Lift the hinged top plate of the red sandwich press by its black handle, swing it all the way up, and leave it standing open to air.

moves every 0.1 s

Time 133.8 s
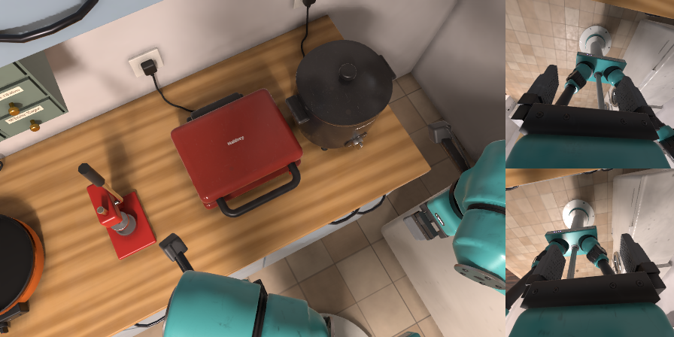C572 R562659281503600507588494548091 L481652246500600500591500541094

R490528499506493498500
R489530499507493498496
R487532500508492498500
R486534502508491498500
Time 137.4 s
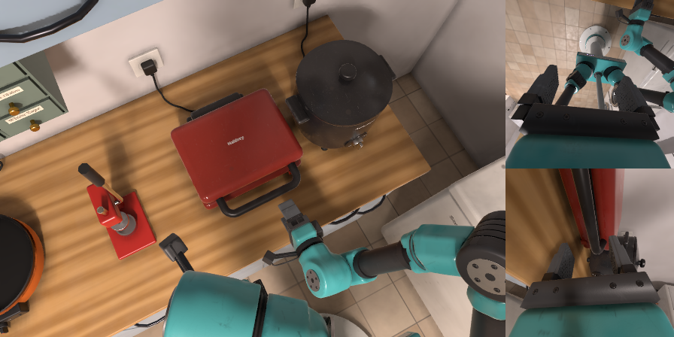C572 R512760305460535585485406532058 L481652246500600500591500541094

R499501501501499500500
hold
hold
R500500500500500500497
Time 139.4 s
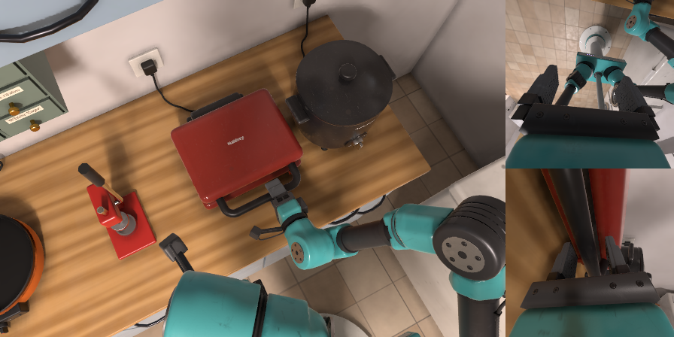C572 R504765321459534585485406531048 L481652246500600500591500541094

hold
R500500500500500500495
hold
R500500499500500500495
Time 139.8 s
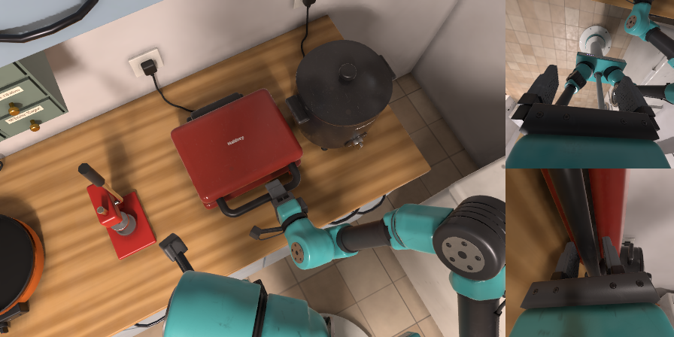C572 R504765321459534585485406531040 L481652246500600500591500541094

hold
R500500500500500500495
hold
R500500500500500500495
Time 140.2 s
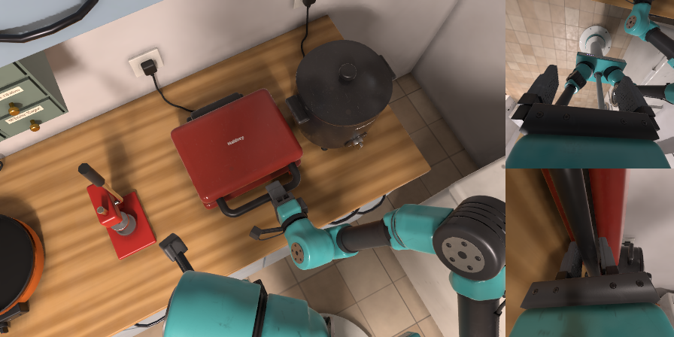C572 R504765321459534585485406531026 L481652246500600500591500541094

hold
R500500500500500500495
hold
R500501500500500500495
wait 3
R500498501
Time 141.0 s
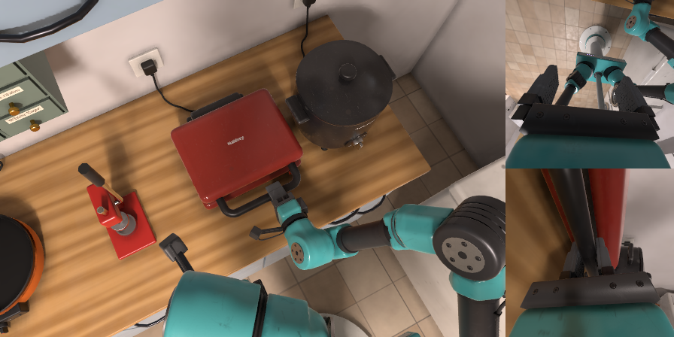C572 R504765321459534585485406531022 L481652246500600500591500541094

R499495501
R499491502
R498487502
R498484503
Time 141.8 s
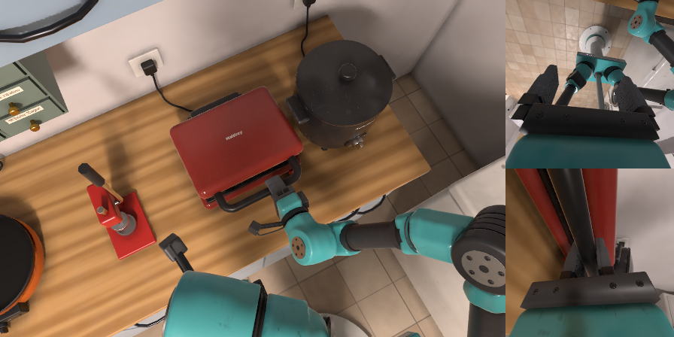C572 R503753322459535584484406531022 L481652246500600500591500541094

R497476506
R497477507
R497478507
R497478507
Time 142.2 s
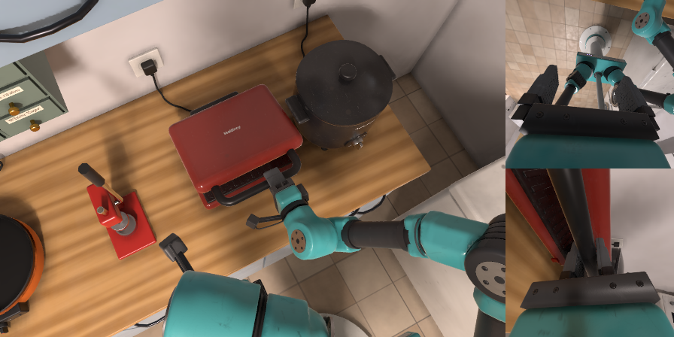C572 R502744325459535584485406531022 L481652246500600500591500541094

R496479508
R496480508501500500504
R497482508
R497485507
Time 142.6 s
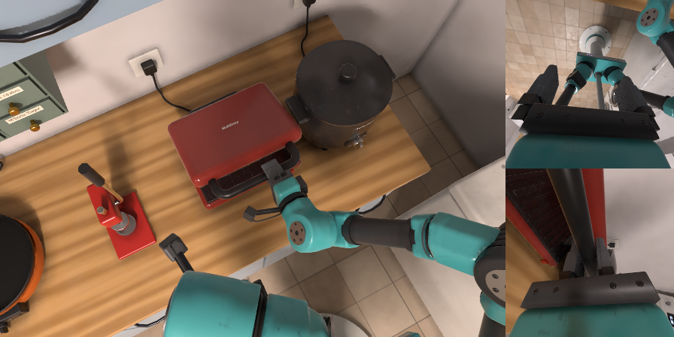C572 R501738327459535584485406531022 L481652246500600500591500541094

R497488506
R498492505
R499496503
hold
hold
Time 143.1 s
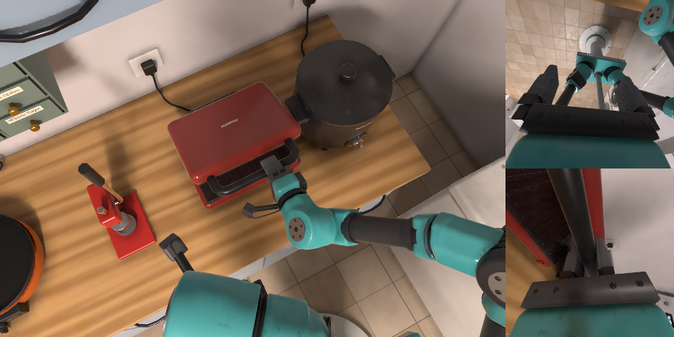C572 R500735328459535584485406531022 L481652246500600500591500541094

R499495503
R498491504
R497487507
R495484509
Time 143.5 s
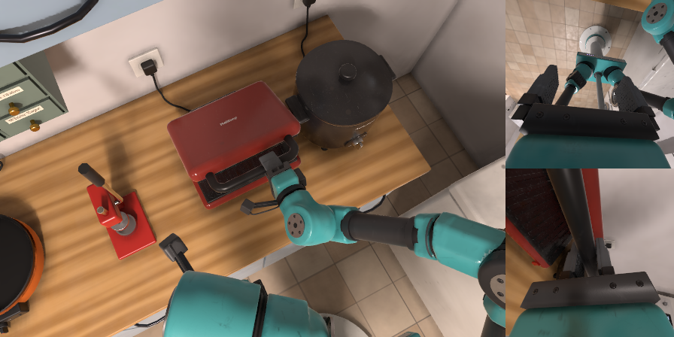C572 R499731330459535584485406531022 L481652246500600500591500541094

R494482510
R494482511
R493481513
R492481515
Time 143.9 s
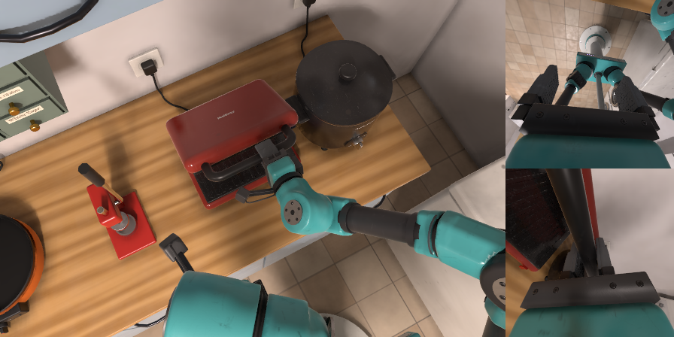C572 R497723335459535584485406531022 L481652245500600500591500541094

R492482515
R492482516
R491483517
R491484517
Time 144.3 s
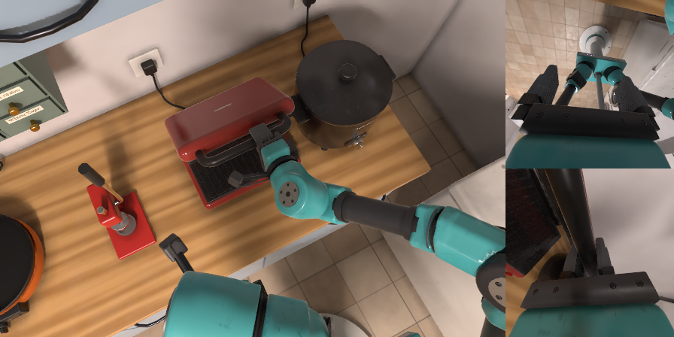C572 R494716342459535584485406531022 L481652245500600500591500541094

R491486516
R491487515
R491489514
R491490513
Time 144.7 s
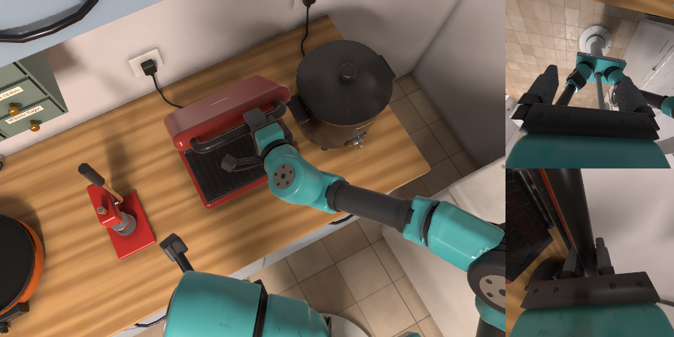C572 R491710348459535584485406531022 L481652246500600500591500541094

R493492510
R495495507
R496497504
hold
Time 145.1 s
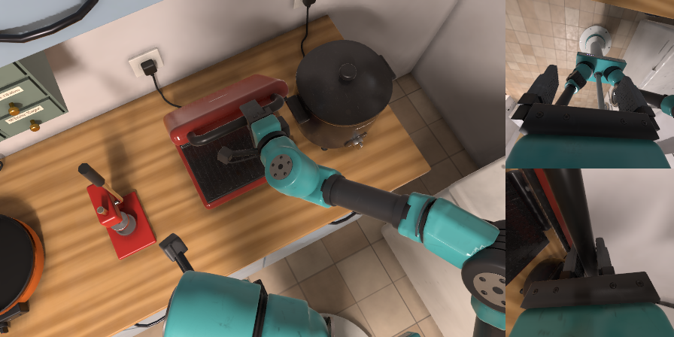C572 R489708351459535585485406531022 L481652246500600500591500541094

hold
hold
R497499502
R495496506501500500500
R494494510
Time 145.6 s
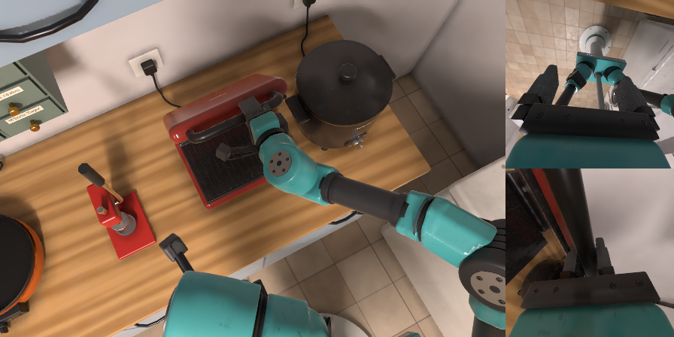C572 R488706353459534585485406531022 L481652246500600500591500541094

R493492513
R491491515502500501500
R490490516
R490490517502499501500
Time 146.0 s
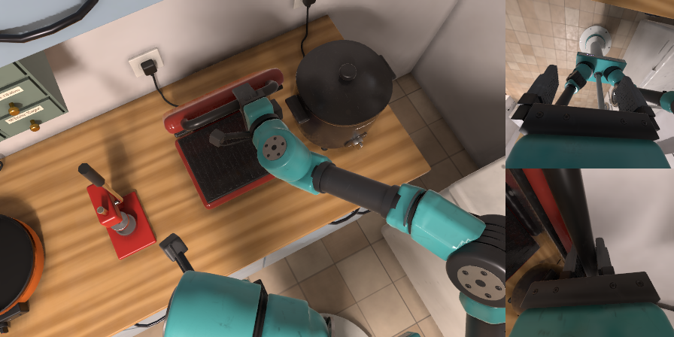C572 R486703359459533585486406530022 L481652246500600500591500541094

R490490519503500501500
R489491519
R489491520502500501500
R489492519502499501500
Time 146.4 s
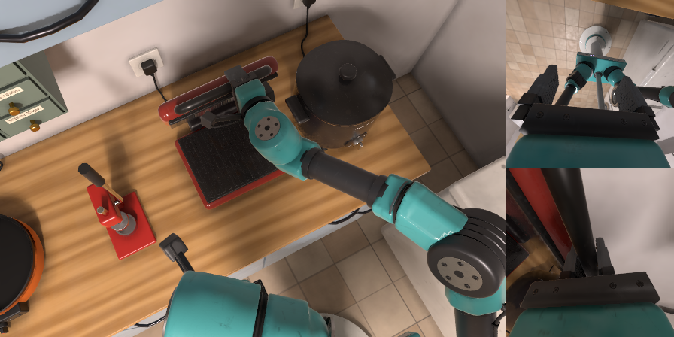C572 R481698368459530586487405527022 L481652246500600500591500541094

R489493520503500501500
R489494520
R489496520502500501500
R489497520
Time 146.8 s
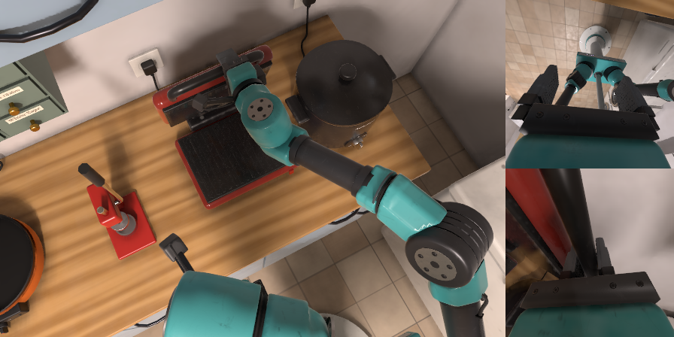C572 R477695377458528587488404525022 L481652246500600500591500541094

R489499520502500501500
R491500519502500500500
R492501517502500500500
R493502516
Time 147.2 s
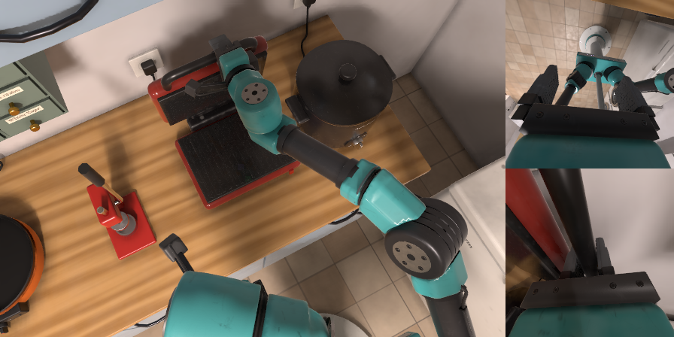C572 R473694384458525587489403523022 L481652245500600500591500541094

R494503515502500500500
R496504510
hold
hold
hold
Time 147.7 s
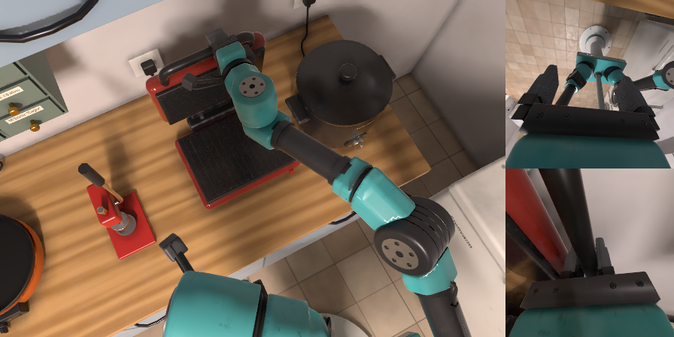C572 R472694387458524587490403522022 L481652245500600500591500541094

R500504503
R498503504501500500500
R497502505502500500500
R497501505503500501500
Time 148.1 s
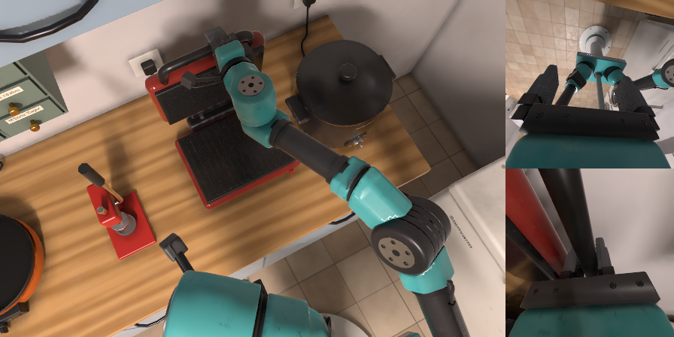C572 R471694388458523588491403521022 L481652246500600500591500541094

R497501505
R497501505503499501500
R497501505503499501500
R500500500500500500500
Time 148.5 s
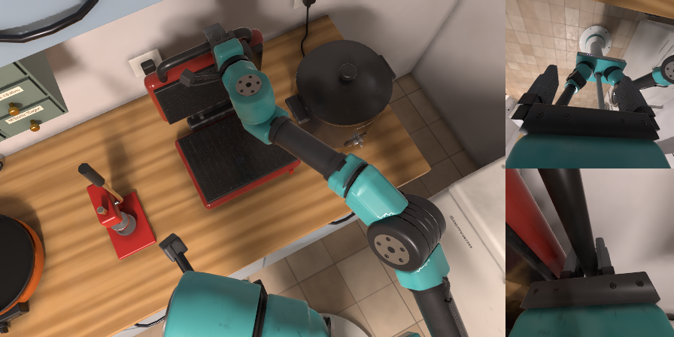C572 R470693390457519588492402518022 L481652246500600500591500541094

R501501498500500500500
hold
hold
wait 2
R500501500501500500500
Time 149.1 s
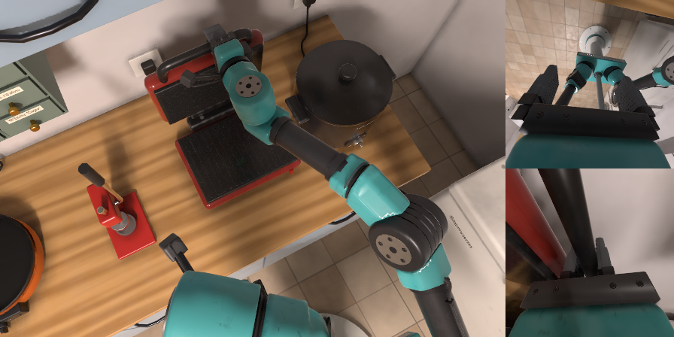C572 R470693390457519588492402517022 L481652246500600500591500541094

R499501502502500500500
R498500504503500501500
R497500505503499501500
R497500506503499501500
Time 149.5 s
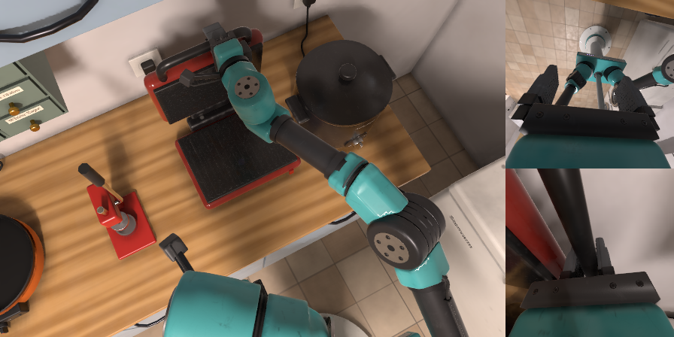C572 R470693391457516589494401515022 L481652246500600500591500541094

R496500506503500501500
R497500506503500501500
R497500506503500501500
R497500506503500501500
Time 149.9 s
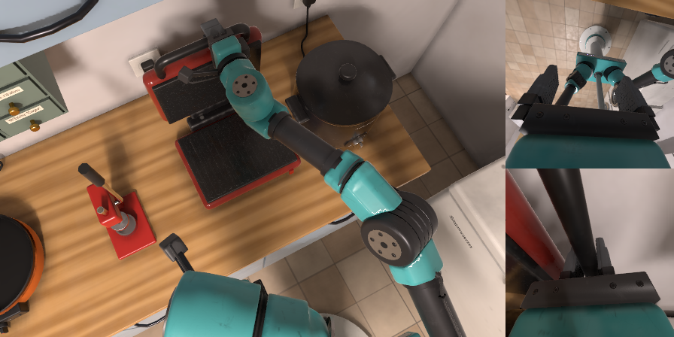C572 R469693393457512590495401511022 L481652246500600500591500541094

R497499506503500501500
R497499505503499501500
R497499505503499501500
R497499505504500501500
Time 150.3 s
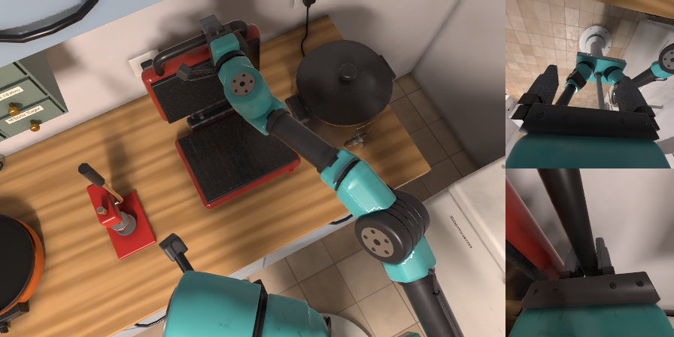C572 R468692396457508590497400508022 L481652246500600500591500541094

R497499505
R497499505503500501500
R497499505504499501500
R497499505
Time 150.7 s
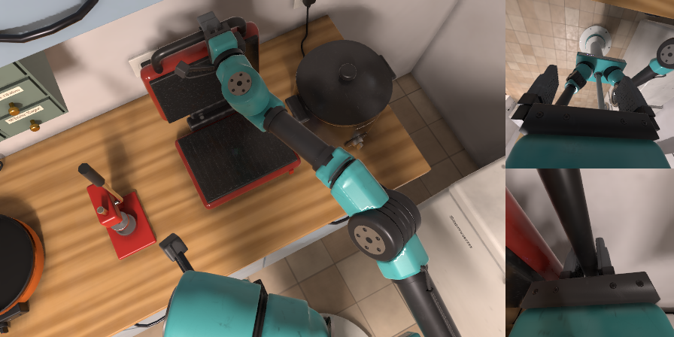C572 R466692398457504590499400504022 L481652246500600500591500541094

R497499505503500501500
R497499505504500501500
R497499505
R497499505503499501500
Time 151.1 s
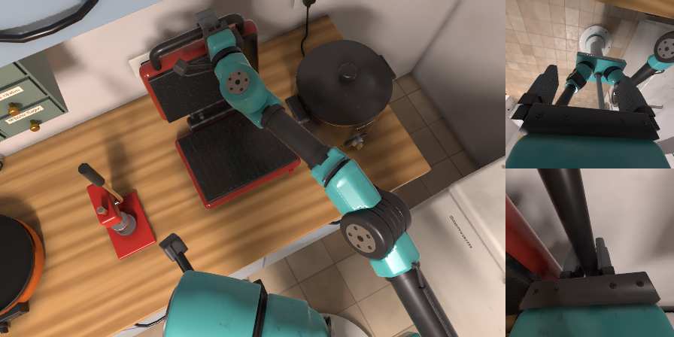C572 R465692400457501590500400501022 L481652246500600500591500541094

R497499505504500501500
R497499504503500501500
R498499503
hold
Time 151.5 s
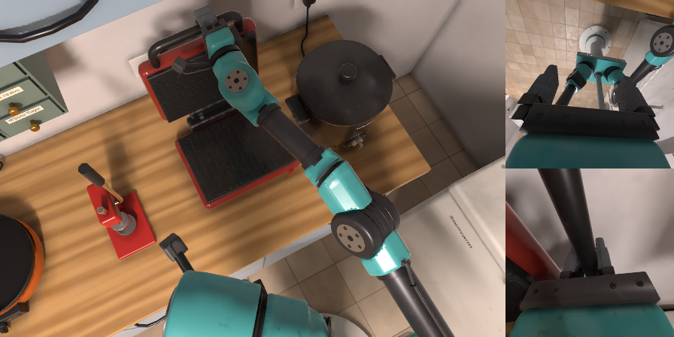C572 R464692402457497590502400498022 L481652246500600500591500541094

hold
hold
R500500500500500500500
hold
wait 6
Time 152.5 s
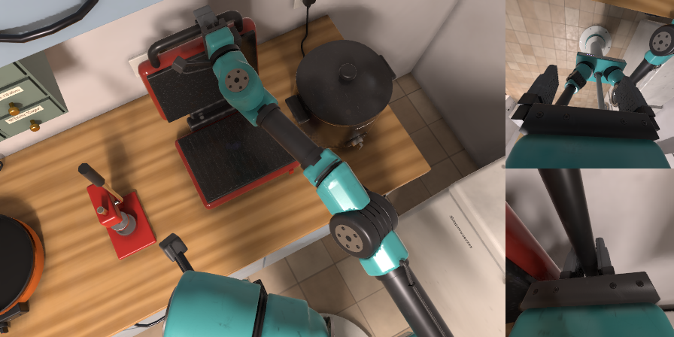C572 R464692402457497590502400497022 L481652246500600500591500541094

R500500500501500500514
R500499500502500500505
R500500500
hold
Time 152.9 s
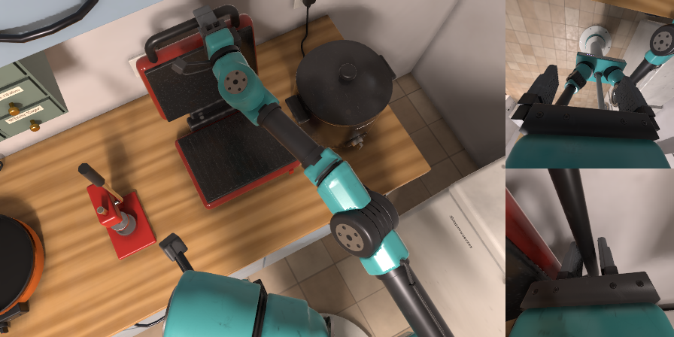C572 R464693402457496590502400496028 L481652246500600500591500541094

R500498501501500500500
hold
R501498501501500501500
hold
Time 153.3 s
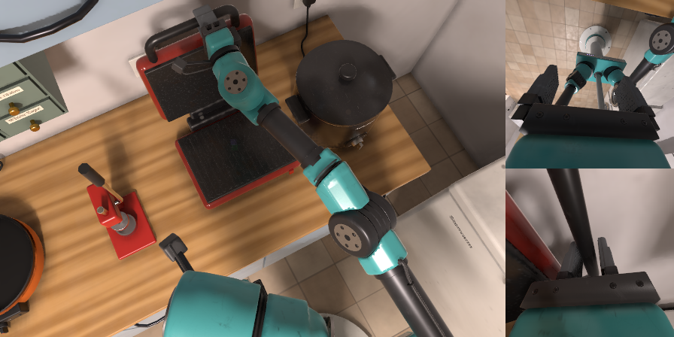C572 R464693403457494590503400495028 L481652246500600500591500541094

R501499501501500500500
R500499501502500500500
R500500501
R500500501
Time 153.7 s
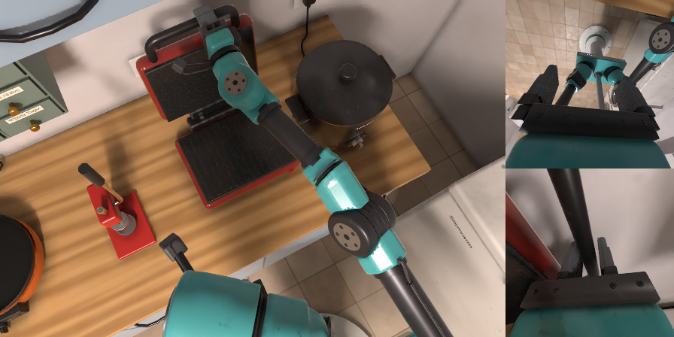C572 R464693403457493590503400494027 L481652246500600500591500541094

R500500501501500500500
R500501501
R500501501501500500500
hold
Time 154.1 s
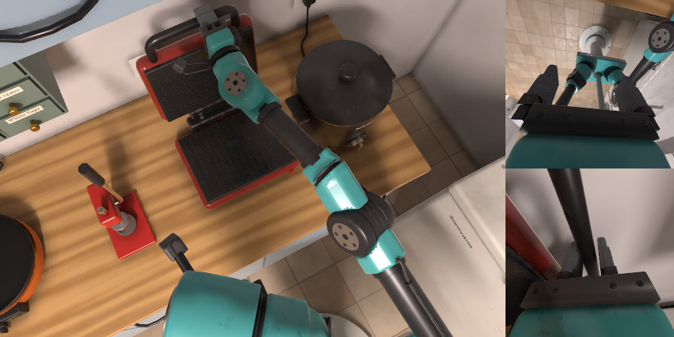C572 R464693403457492590503400493027 L481652246500600500591500541094

R500501500501500501500
R499501501
R499502501
R498502500501499500500
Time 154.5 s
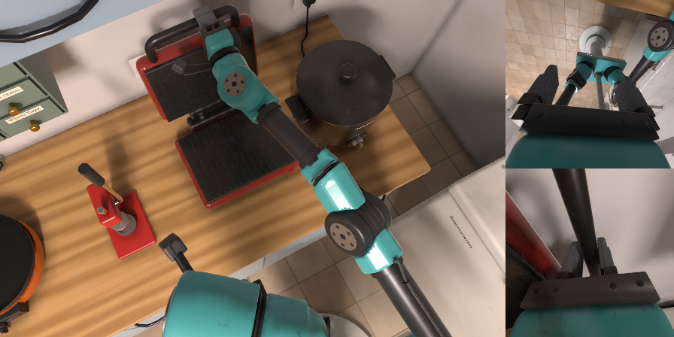C572 R464693403457491590504400492027 L481652245500600500591500541094

hold
hold
hold
R500501501501500501500
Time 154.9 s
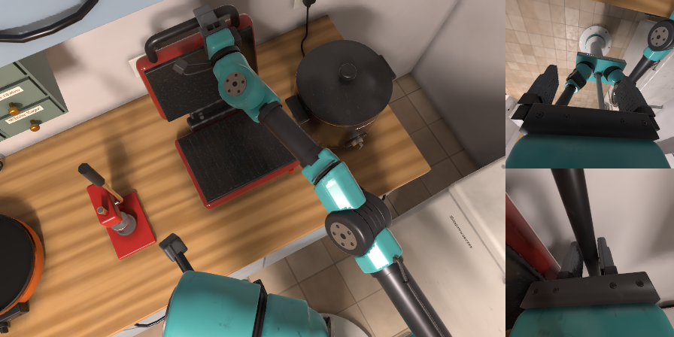C572 R464693404456490589504401491027 L481652245500600500591500541094

hold
hold
hold
hold
R500500500
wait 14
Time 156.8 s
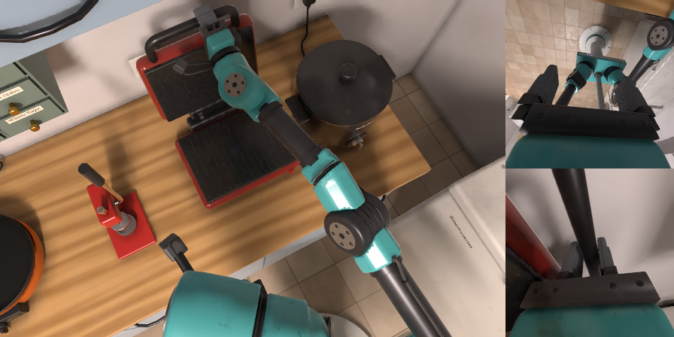C572 R464693404456489589505401490027 L481652246500600500591500541094

R501500499500500499513
R502500497
R505499494499500500500
R506500491498500500500
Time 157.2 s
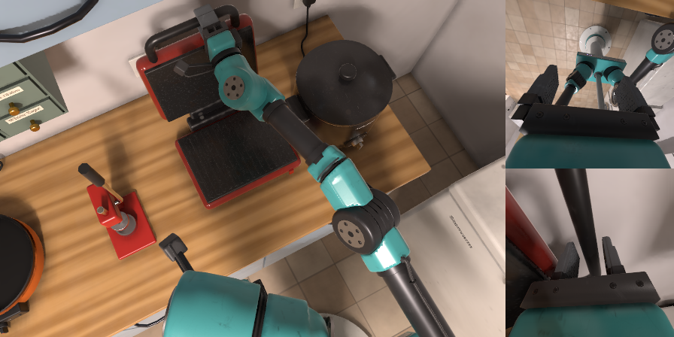C572 R465693402457490589504401490040 L481652246500600500591500541094

R508499487498500499500
R509500485498500499500
R513498484498500499500
R514499483497500498500
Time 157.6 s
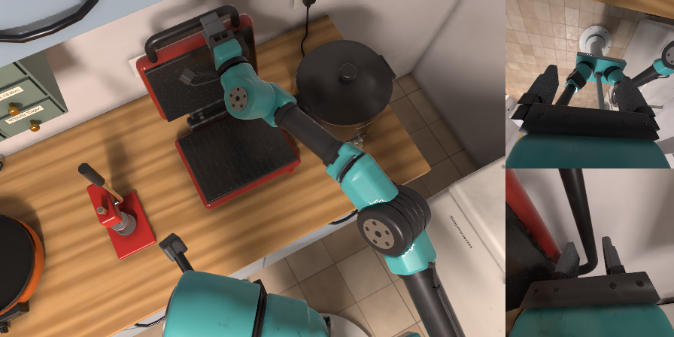C572 R469693396457492590503400493040 L481652246500600500591500541094

R515498480497500498503
R515500478497500498513
R516501477497500498500
R515501476497500498512
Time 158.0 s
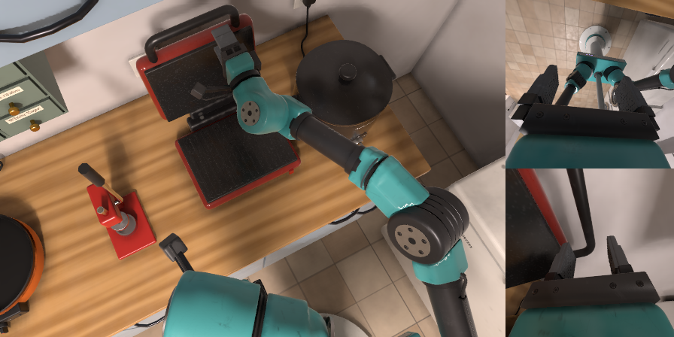C572 R476693386457497590501400497053 L481652246500600500591500541094

R515501475496500498500
R515500474496500499514
R516499475497500499500
R517499475497500498514
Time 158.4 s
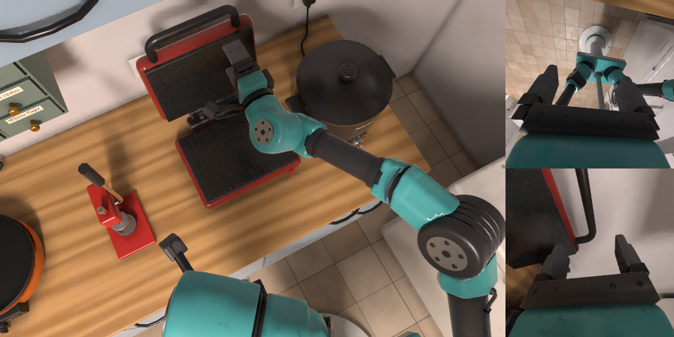C572 R482693374457502590499400502076 L481652246500600500591500541094

R517499476496500498500
R516500476496500498510
R516500477497500498500
R516500477497500498500
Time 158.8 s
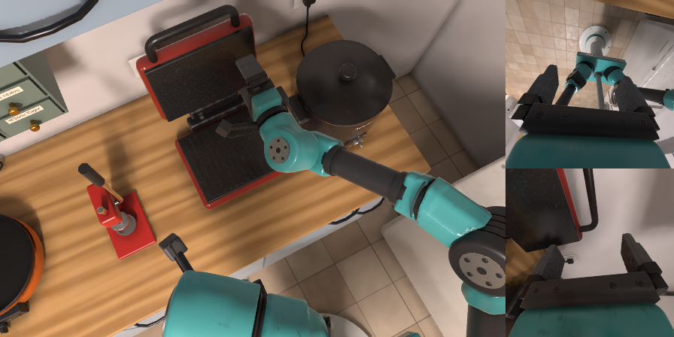C572 R489693363457508590496400507094 L481652246500600500591500541094

R515500479497500499500
R514500481497500499500
R512501483498500498500
R509501485498500498500
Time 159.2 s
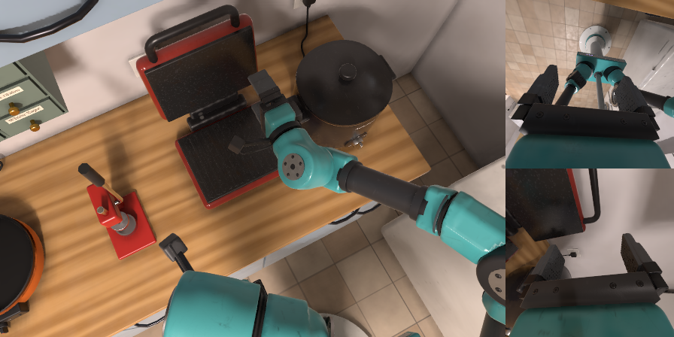C572 R495693354457513589494401511094 L481652246500600500591500541094

R508500488
R507499490499500500500
R505500493499500500500
R503500496
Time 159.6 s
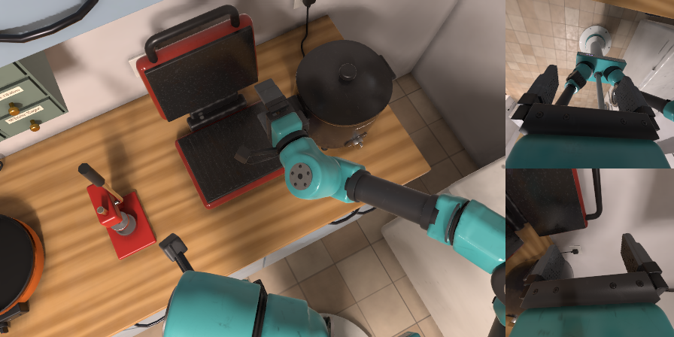C572 R498693349457515589494401513094 L481652246500600500591500541094

hold
R500500500
hold
hold
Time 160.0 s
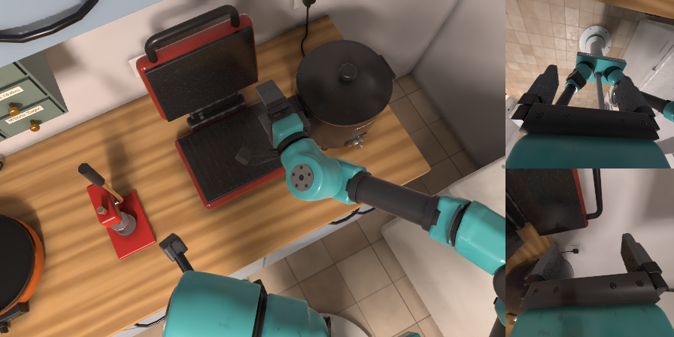C572 R498693349457515589494401513094 L481652246500600500591500541094

hold
hold
hold
hold
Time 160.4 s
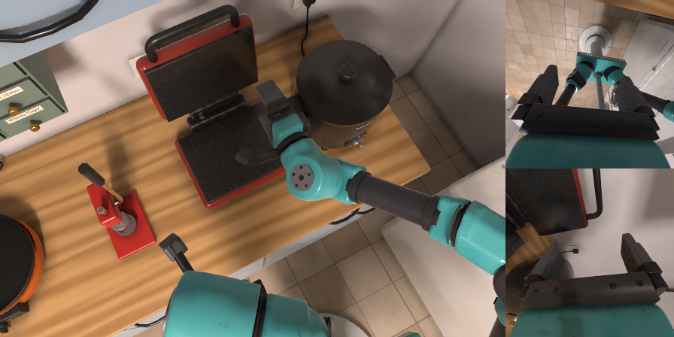C572 R498693349457515589494401513094 L481652246500600500591500541094

done
